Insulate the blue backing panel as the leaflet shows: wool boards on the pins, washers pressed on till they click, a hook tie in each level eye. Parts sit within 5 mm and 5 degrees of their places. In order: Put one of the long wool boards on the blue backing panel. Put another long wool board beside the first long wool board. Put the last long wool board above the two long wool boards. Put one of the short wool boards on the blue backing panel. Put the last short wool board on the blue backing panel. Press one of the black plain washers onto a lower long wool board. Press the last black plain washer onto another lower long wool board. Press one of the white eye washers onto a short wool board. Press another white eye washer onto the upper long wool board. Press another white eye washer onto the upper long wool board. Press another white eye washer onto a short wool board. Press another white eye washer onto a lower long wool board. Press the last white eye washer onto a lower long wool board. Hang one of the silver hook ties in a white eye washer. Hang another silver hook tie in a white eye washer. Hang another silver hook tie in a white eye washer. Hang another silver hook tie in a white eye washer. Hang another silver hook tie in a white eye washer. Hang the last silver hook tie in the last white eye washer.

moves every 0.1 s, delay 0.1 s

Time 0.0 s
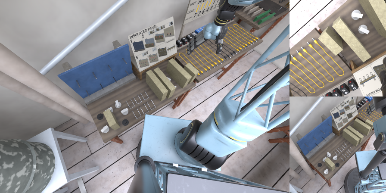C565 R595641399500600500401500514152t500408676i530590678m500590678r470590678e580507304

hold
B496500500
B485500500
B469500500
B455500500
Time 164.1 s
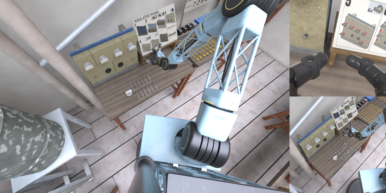C565 R513697439455552572579485560030t500471675i530623657m500524677r470624657e585557363

R534515513485497485500i500501500
R533516512485496485500
R532516513485496486500
R533516513485496486500
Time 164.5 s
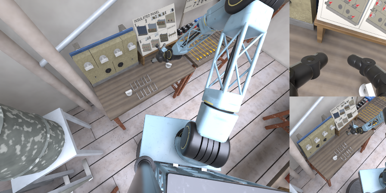C565 R526704443464574557572483567033t500471676i530625657m500527678r470624657e584552359

R533516513485495486500
R532517513485495486500
R533518513485495487500
R532519513485495487500
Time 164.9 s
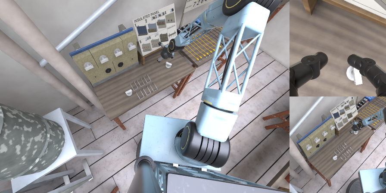C565 R540712448476589538564485575033t500471676i530625657m500527678r470624657e584554361

R532520513485495488500
R530521513485495488500
R528523513485495488500e493535520
R527524513485495488500e492539521
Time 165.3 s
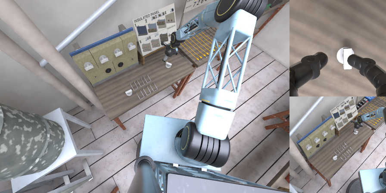C565 R553720453489598517556492582033t500471676i530625657m500527678r470624657e583564367

R524526510487495491500e492539519
R518525508491497494500e492534516
R510520504495498496500e494524510
R504510502
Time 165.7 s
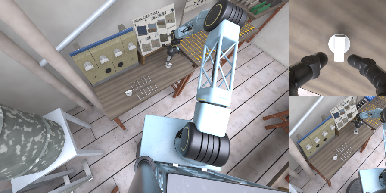C565 R562730456499600501551500586033t500471676i530625657m500527678r470624657e581579374

hold
hold
hold
R500511500
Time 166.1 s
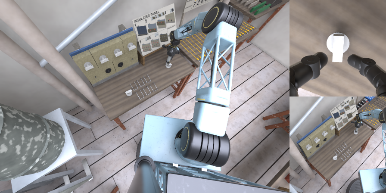C565 R562732457500600500551500586033t500471676i530625657m500527678r470624657e580582376

R499522500t500501500m500499500
R499529499m500497500
R499525500501500500500t500508498i500498502m500487496r500496503
R500515499t500502500i500500499m500498500r500501500
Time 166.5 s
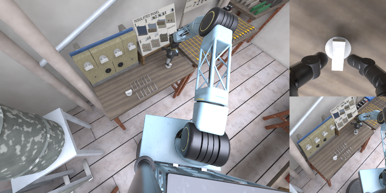C565 R562740456500600500551500586030t500472675i530624657m500525678r470624657e580587377

Rt500507498i500499501m500491497r500498502
Rt500498501i500502498m500505502r500502499
Rt500499501i500503497m500502502
R500500500t500501500i500502498m500498500
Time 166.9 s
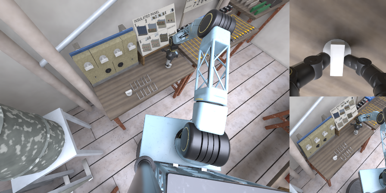C565 R562743457500600501551499586022t500475675i530622659m500521677r470624658e579590378

Rt500510497i500499501m500484494r500497503
Rt500519493i500495504m500472488r500493506
Rt500500501i500503497m500500501r500500499
Rt500507498i500502498m500490497r500499500
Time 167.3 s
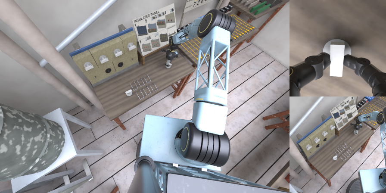C565 R562743457500600501551499586016t500478675i530619662m500517676r470621661e579590378

Rt500514495i500497502m500478491r500496503
Rt500519492i500492506m500472486r500492506
Rt500520492m500471486
Ri500492506m500472487r500492506
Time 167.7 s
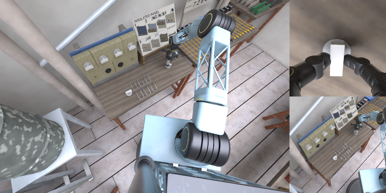C565 R562743457500600501551499586016t500478675i530616664m500517677r470616664e579590378

Ri500492505r500492505
Ri500492505r500492505
Ri500492505r500492505
Ri500492505r500492505
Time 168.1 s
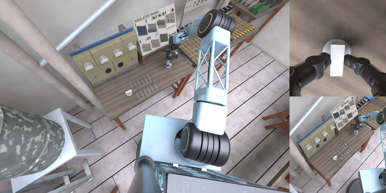C565 R562743457500600501551499586016t500478675i530607670m500517677r470607670e579590378

R500492500i500492505r500492504
R500478500i500493503r500492504
R498462499501499501500
R493452495502498502500
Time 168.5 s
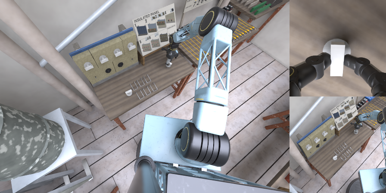C565 R562737457500600501551499586016t500478675i530598675m500517677r470598675e579587377

R485451491505495503500t500518493i500497501r500498501e507454481
R475456486509492505500e508453478
R465466480511491506500e505455477
R457475475513490507500
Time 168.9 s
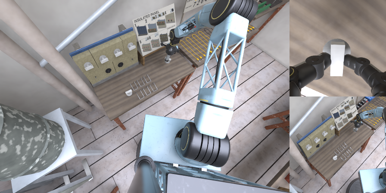C565 R555719453495599511544493590016t500478675i530595676m500517677r470595676e581569370

R451484473514489507500
R449492472514489507500
R450498473514490506500
R453502475513491505500
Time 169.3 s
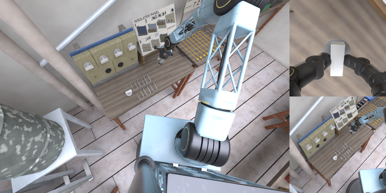C565 R535713442483594528531478592016t500478675i530594676m500517677r470595676e576554363

R456503476513491505500
R456504476513491504500e449492498
R456504475514492504500e452497499
R454505475514492503500e452502500
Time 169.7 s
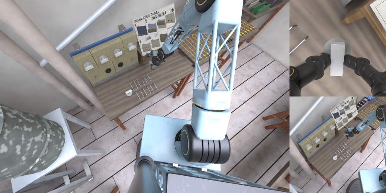C565 R516714433473586542521463590016t500478675i530594676m500517677r470595676e557549361

R453506474515492503500e448507500
R450506473516492502500e444511500
R448506472517492502500e443516500
R448505472518492502500
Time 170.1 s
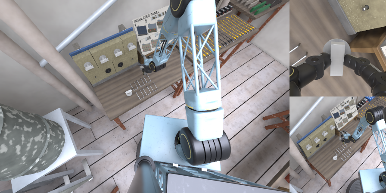C565 R496716422464575556513445582016t500478675i530594676m500517677r470595676e537551361

R448506472518492502500
R447506472519493502500
R447507472519494501500
R446507472519494501500
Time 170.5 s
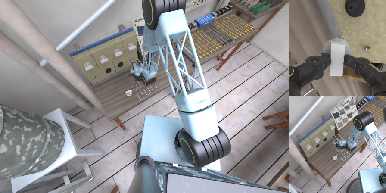C565 R475717411456558568507426567016t500478675i530594676m500517677r470595676e515560361

R446507472519494501500
R446507472519495501500e443543488
R446507472519496500500e443544483
R445507472520496500500e445545480
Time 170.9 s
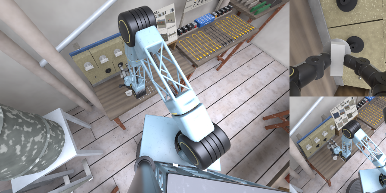C565 R454719400450539577502411546016t500478675i530594676m500517677r470595676e493575357

R445507473520497500500e449547478
R444507477520497501500e451547475
R442507479519498500500
R444507484518499500500
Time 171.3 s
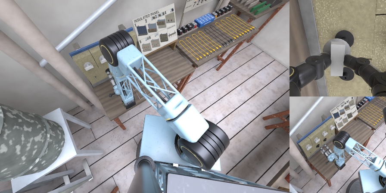C565 R432721390446517582500402521016t500478675i530594676m500517677r470595676e473592348

R448506491516499500500
R458504501512499500500
R471502510
R484501511502500501500
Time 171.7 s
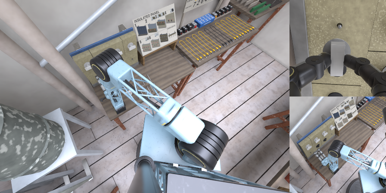C565 R413723388446501584499400500016t500478675i530594676m500517677r470595676e460607338

R494500507
hold
hold
hold
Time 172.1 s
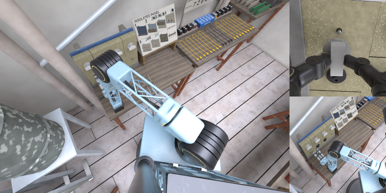C565 R410723390446500584500400500016t500478675i530594676m500517677r470595676e459608338

R492500498
R484499496501499501500
R479499494502499501500
R481499496502500501500
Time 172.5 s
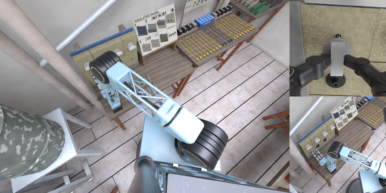C565 R406723389445499583501400499016t500478675i530594676m500517677r470595676e458609337

R486499500
R491499503
R495500506
R496500506
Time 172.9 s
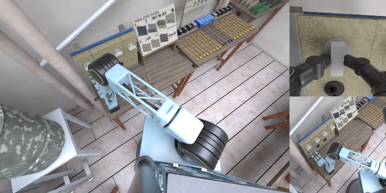C565 R400723390445497584502400498016t500478675i530594676m500517677r470595676e457611335

R496500506
R497499505
R498500503
hold
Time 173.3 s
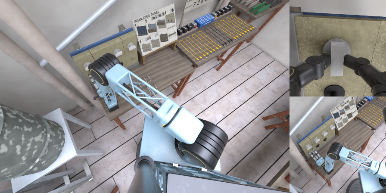C565 R399723392445497584502400498016t500478675i530594676m500517677r470595676e457611335

hold
hold
R499499503
R497499506
R496499508
